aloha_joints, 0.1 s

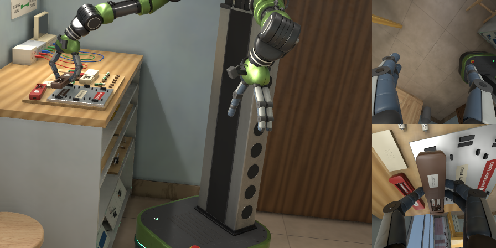R joints 6 -1 78 -26 -41 -122, 519 -274 872, 15 15 -98, -70 71 0, 36, tips 0 -26 145, 12 27 147, -12 27 146. L joints 51 28 60 23 -115 33, 440 592 986, 10 7 -99, -16 -98 -9, 126, tips 0 75 145, 12 -74 147, -12 -74 147. Torso joints 840. Base. Camera 1400 1517 1413, -60 -73 -33, -79 61 10
[0.886, 0.480, 1.049, 0.394, -2.014, 0.571, 1.00, 0.000, 0.075, 0.145, 0.012, -0.074, 0.147, -0.012, -0.074, 0.147, 0.104, -0.017, 1.355, -0.446, -0.713, -2.134, 0.28, 0.000, -0.026, 0.145, 0.012, 0.027, 0.147, -0.012, 0.027, 0.146, 0.840, 0.000, 0.000, 0.000]

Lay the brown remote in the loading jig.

[0.886, 0.481, 1.048, 0.394, -2.013, 0.571, 1.00, 0.000, 0.075, 0.145, 0.012, -0.074, 0.147, -0.012, -0.074, 0.147, 0.116, -0.018, 1.374, -0.340, -0.698, -2.289, 0.16, 0.000, -0.010, 0.140, 0.012, 0.014, 0.143, -0.012, 0.015, 0.143, 0.840, 0.000, 0.000, 0.000]
